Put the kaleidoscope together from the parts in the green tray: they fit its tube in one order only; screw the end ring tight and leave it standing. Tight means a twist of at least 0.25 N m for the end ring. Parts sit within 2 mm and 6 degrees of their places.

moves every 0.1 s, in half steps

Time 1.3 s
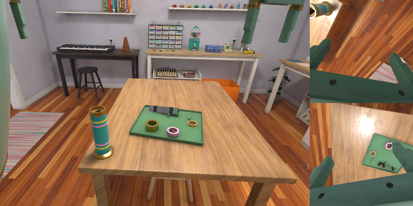C527 R571510364500600500405500469110e551424302 L410510355500600500405500468110e342463332

hold
R500502500 L500502500e498494501
R500510500e495500509 L500510500e495480504
R499522498e490506513 L500522500e496478506
R497532499e490516513 L498532501e496488506
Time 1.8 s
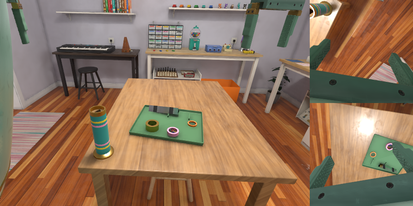C527 R571514364500600500405500468110e550424303 L410514355500600500405500468110e341460332

R498540501e491524514 L499540498e496500506
R500548500e491528516 L499548498e498510507
R500548500e491530516 L500548500e498516507
R500544500e492530514 L500544500e500518506
R500538500e492530512 L500540500e500520506
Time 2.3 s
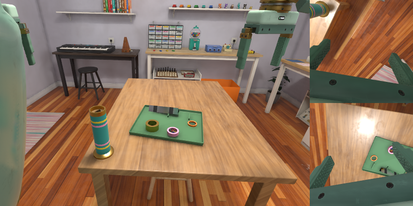C527 R571525364500600500405500468110e548432307 L410525355500600500405500468110e341463334

R499536498e491530510 L500538500e498522507
R499540498e491532510 L499540498e498524507
R500542500e492534512 L499542498e498524507
R500542500e491534514 L500542500e501526508
R499542498e490532513 L500540500e501528508
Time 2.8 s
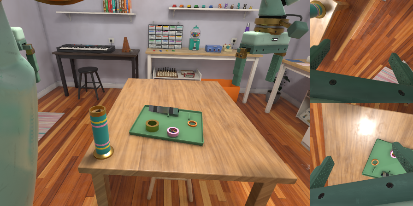C527 R571537364500600500405500468110e545441310 L410537355500600500405500468110e341470336

R499540498e490532513 L500540500e499526509
R500542500e491534514 L499544498e501526508
R500542500e491534514 L499542498e499526509
R500542500e489532515 L498540501e499526509
R499540498e489530515 L500540500e502526510
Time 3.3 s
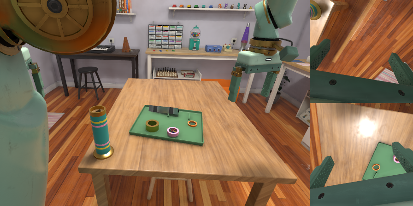C527 R571549364500600500405500468110e542450314 L410549355500600500405500468110e341477339

R499536498e489530515 L499538498e502522510
R501538497e488530518 L499538498e504520509
R499538498e487528520 L499538498e504518509
R500530500e483524517 L500530500e505512507
R499518498e482516515 L500518500e506502504
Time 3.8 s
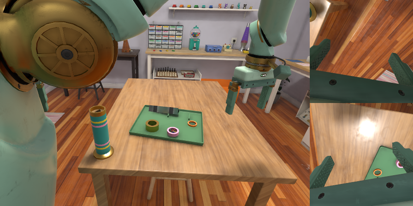C527 R571559364500600500405500469110e539457319 L410559355500600500405500468110e342482341

R499508498e488504513 L501506497e506492500
Re495498509 Le504492499
R501500497
hold
hold
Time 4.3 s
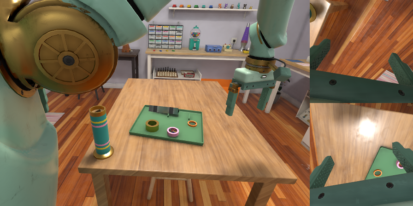C527 R571560364500600500405500469110e537458321 L410560355500600500405500468110e343481341

R494502507502498499500 L503500501499496498500
R490506513501494497496 L508500499498492494500
R485508521502492495500 L515502500496488491500
R481510527504490494497 L519504503496482489500
R476514531504486494500 L523502504493478488500
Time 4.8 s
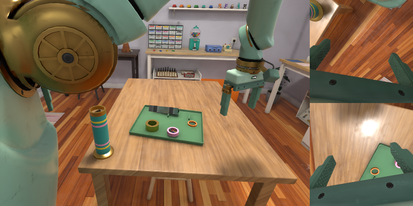C527 R568561368503600502407503463103e536458323 L413560355506600498409504459110e342483342

R473516536506486493497 L527500502492478486500
R473516536505486491500 L527500504493476483500
R475516535505484491496 L526502505493474481500
R473516534506484493500 L526502505493474481500
R473518534506486493497 L527500504493474483500
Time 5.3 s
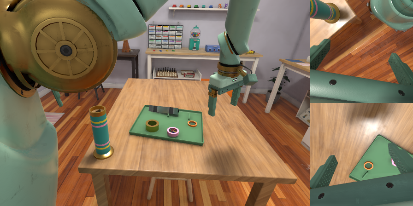C527 R560567379510599508415513449093e534458330 L421561357524597494424515437110e341487342

R475518534505486491500 L527500504493474483500
R475516535505484491497 L528500506493474483500
R475514535506484493500 L526500507493474481500
R475514536506486493497 L527500504493474481500
R473514536507484491500 L527498504491472482500
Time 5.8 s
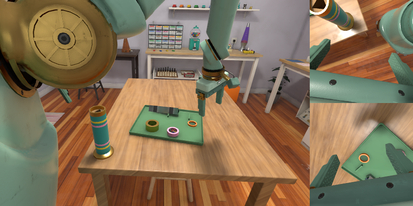C527 R553571389516598515424522439087e530459340 L429561358541591495445520419110e339491343

R473514536507484491496 L528498506491472482500
R473514536506484493500e477506539 L526498507493474481500
R473514534506484493497e473506541 L527498504493474481500
R475516535505486491500e463506547 L527498504493472481500
R473516536505486491497e455510554 L526500507493472481500
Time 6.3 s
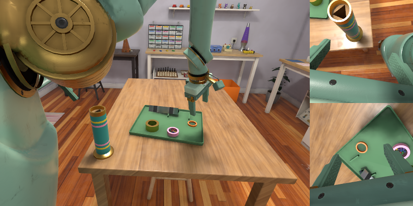C527 R546576399521595522436530430077e521460353 L436561360556583501472520406110e338494343

R474516538506484493500e448510555 L526500507493472481500
R474514538506484493497 L529498504493474481500e513482501
R474514538506484493500 L529498502492476484500e554404494
R475514535506486493496 L524498506492476484500e591360481
R479512530506488493500e456516535 L519498510495478487500
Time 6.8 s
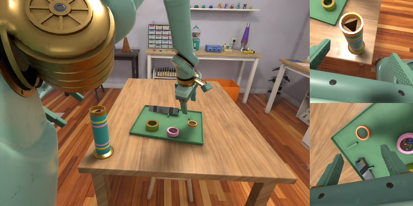C527 R539580409523593530449538423070e506464367 L444561362567574510498515401110e349478342

R480510525504490494500e481514518 L513498510497480488500
R479508523502490495497e495510509 L511498506496482489500
R479510523504488494500e495512510 L517496506496482489500e559470481
R477514528506486493497e495516510 L523498508494478485500e551486488
R473514534506486493500e494518513 L523498510494476485500e546494491
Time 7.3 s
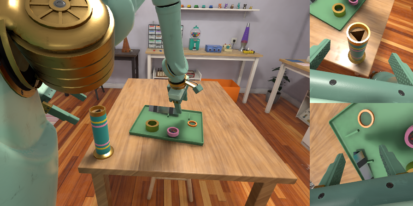C527 R533584417524590537460544420064e502468371 L448560364573566520519509402110e368466336

R473516534506486493497e494520513 L523498508494476485500e535500495
R472514532503486492500e494520513 L523498508494476485500e525506499
R476512531504488494500e495520510 L520500507495480487500e517512504
R481510527505490496500e495516510 L516498507496484489500e510512505
R487508520503492497500e498512507 L512498504497488493500e506510504
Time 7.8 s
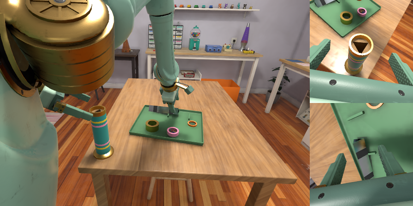C527 R526588426525587543472549417061e500474374 L453560367575558531538501407110e374467336

R491504510501494497500 L507500502498492494500
L502500499
R498498501 L499498498502500499500
R500498500
R500498500502500499497 L501500497500500500497
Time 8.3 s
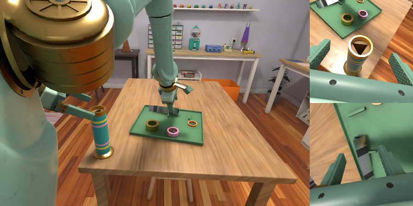C527 R526588426525586544474549417061e500475375 L454560367575557533540500408108e374468337

R502500499 L502502499501500497500
R503504501 L503506501502500495495e487518511
R505506502500500500496 L505510502505500490500e480536521
R507508506500500500492 L510512505507500484493e470550527
R509510507e513516501 L512516504507500480500e462570534
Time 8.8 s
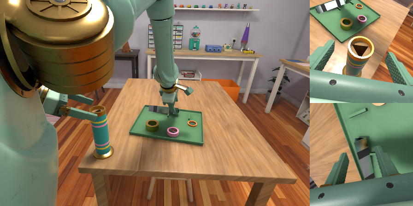C527 R527590428525586544474550417050e501476375 L456563368580549535540500408095e371475341

R509512505500500500496e515516500 L512520504508500477493e457586532
R509512507e510516503 L512520504510500477500e455596526
R507514508500500500497e506518504 L510520505510500477493e452602519
R507514508 L511522506510500477500e455610511
R507514506 L513522506510500477493e458616502
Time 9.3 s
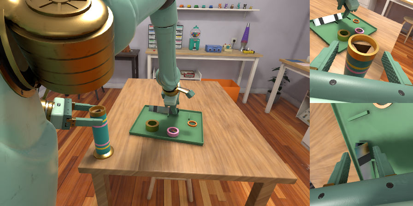C527 R529594430525586544474550417043e503481376 L460569369589527538539500408074e359502347

R506514509 L512518504510500477500e460618490
R505514507500500500496 L510518505510500477495e464618480
R505514507 L510520503508500477500e477604475
R505514507 L508518503509500479497
R502510506 L509514501508500482500
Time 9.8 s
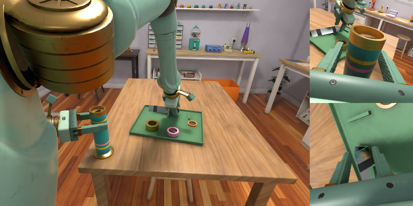C527 R530598432525586544474550417039e504486377 L462574371592507539540500408066e352530342

R501508502 L506510500506500487500
R500504500 L503504501502500493500
R502502499
hold
L501500497
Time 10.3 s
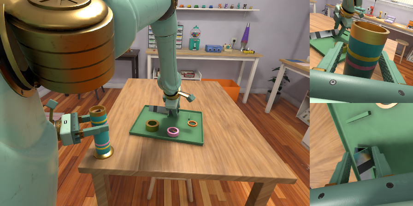C527 R531599432525586544474550417039e504487378 L463575371592500540540500408066e353535340

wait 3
R499498498
hold
hold
R500498500500500500497 L500498500502500499497
R500500500500500500497 L500498500502500499497
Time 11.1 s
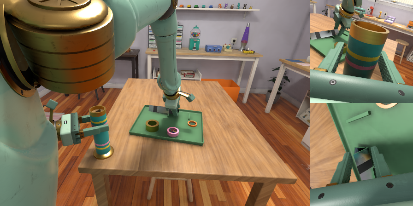C527 R531599432525586544474550417036e504487378 L463575371592500540540500408063e353535340

R500502500 L501500497500500500497
R503504501
R503506503500500500497 L501500497500500500496e494512496
R501506504
R501506504 L498500501
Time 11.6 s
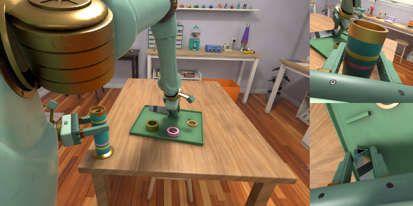C527 R531601433525586544474549417033e504489378 L463575371592500540540500408057e352537340

R501504502
R500504500
L499498498
hold
hold
R502498499500500500494 L500500500502500499494
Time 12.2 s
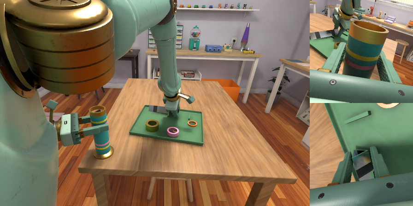C527 R531602433525586544474549417033e504490378 L463575371592500540540500408057e352537340

hold
R500500500500500500494 L501498497500500500494
L499498498
hold
hold
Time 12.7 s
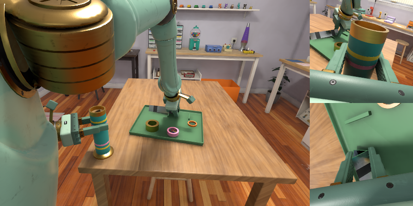C527 R531602434525586544474550417027e504490378 L463575371592500540540500408049e352537340

L502498499500500500494
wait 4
L499498498
hold
L499498498
hold
hold
R501484497
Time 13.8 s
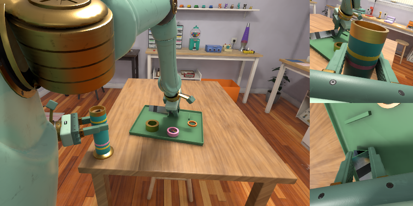C527 R531602434525586544474550417027e504490378 L463575371592500540540500408049e352537340

R501468497
R500454500
R500446500
R500448500
R499456498500498500500
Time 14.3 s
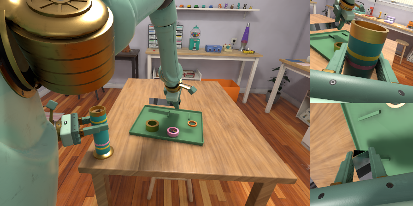C527 R531590434525586544474549417027e502480376 L463575371592500540540500408049e352537340

R495466498498492501500
R490470497497486503500
R488474496495480504500
R483476496495474504500
R480480493493472505500
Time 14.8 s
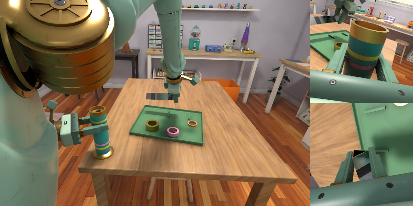C527 R529582433516588544486546412027e506473372 L463575371592500540540500408049e352537340

R477482492494470507500
R477484492494466507500
R477482492494466507500
R476482492494468507500
R475482491496468506500
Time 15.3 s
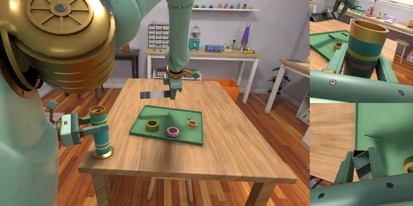C527 R523578431500591541509541409027e513470366 L463575371592500540540500408049e352537340

R475480491498470505500
R477480492498474505500
R487486494499484503500
hold
R499500498
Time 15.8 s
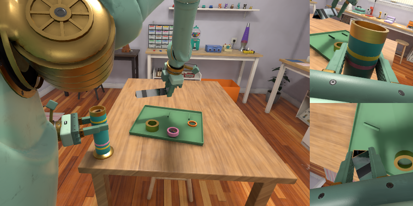C527 R518574429488592538527540412027e517468362 L463575371592500540540500408049e352537340

hold
R497496499501500502500
R490488495501490504500
R482480492500480504500
R479476491500474504500
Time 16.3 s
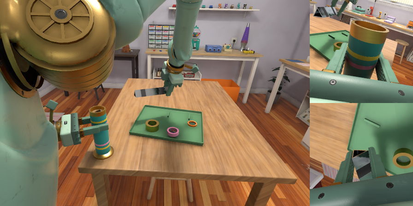C527 R516572429484591537533541415027e519468360 L463575371592500540540500408049e352537340

R479476489502474506500
R477476485503474507500
R474476484503472507500
R475476486503472507500
R475476486503474507500
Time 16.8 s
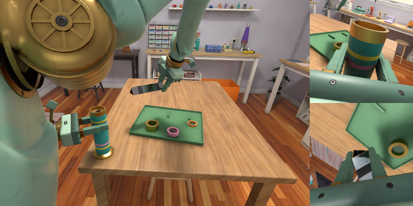C527 R510566425469589533551545427027e525467354 L463575371592500540540500408049e352537340

R477476485505476507500
R476474484505476507500
R476474484506476509500
R477476485507476508500
R477476485509476507500
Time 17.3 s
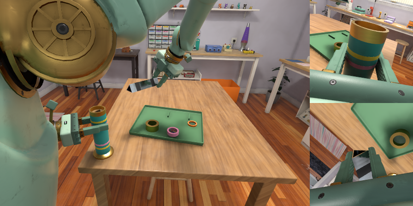C527 R503559421456585529563552442027e531468348 L463575371592500540540500408049e352537340

R477476485509476507500
R476474484507476508500
R476474482510476509500
R476474482510476509500
R478476483510476509500
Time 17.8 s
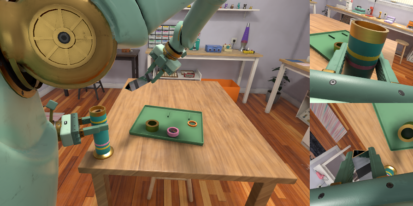C527 R497553417444579525570561463027e536470343 L463575371592500540540500408049e352537340

R479476485512478508500
R481478484512478508500
R479478480512478508500
R477478481512478508500
R477478481513478510500
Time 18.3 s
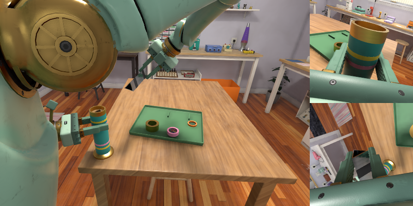C527 R492547413434572521571569483027e540473338 L463575371592500540540500408049e352537340

R477478481513480510500
R477476479514480509500
R479474478514480509500
R479474478514480509500
R478478476517480511500
